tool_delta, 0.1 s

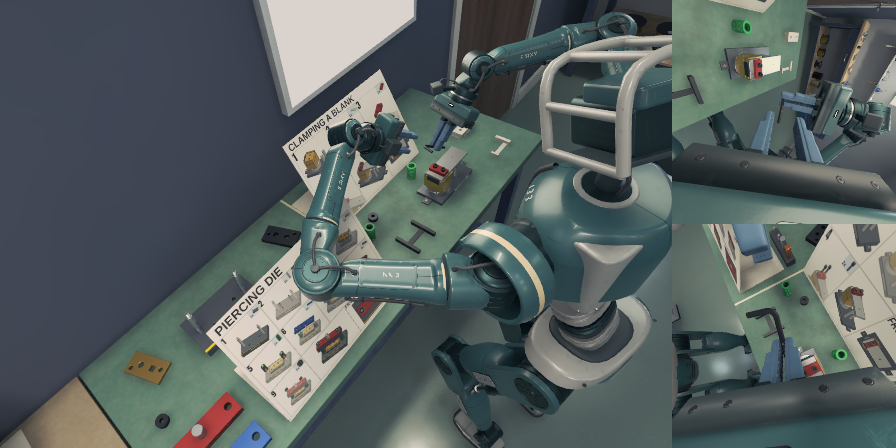R 168 756 853, -46 83 -32, -57 0 82, 6. L 91 696 801, 67 57 47, 47 -82 33, 28. Base. Camera 1814, -9 77 63, 99 12 0

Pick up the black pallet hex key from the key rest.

R500500500500500500494 L499500501500500500500 B500500500
